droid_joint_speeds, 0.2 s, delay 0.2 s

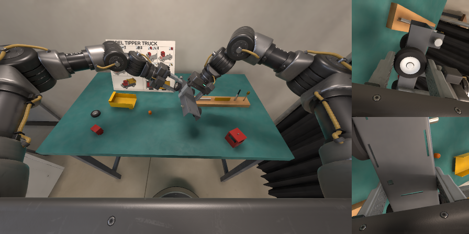R joints 91 27 -80 93 -70 18 154, 545 -54 144, -7 57 -82, -10 82 57, 70. L joints 96 28 -100 91 -29 20 -7, 608 -2 171, 10 -81 -58, 7 -57 82, 49. Torso joints 703. Base. Head 0 52. Camera 126 0 532, 62 0 -79, 0 -100 0

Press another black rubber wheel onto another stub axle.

[0.00, 0.00, 0.00, 0.00, 0.00, 0.00, 0.00, 0.46, 0.00, 0.01, 0.00, 0.02, 0.00, -0.01, 0.00, 0.65, 0.000, 0.000, 0.000, 0.00, 0.00, 0.00]
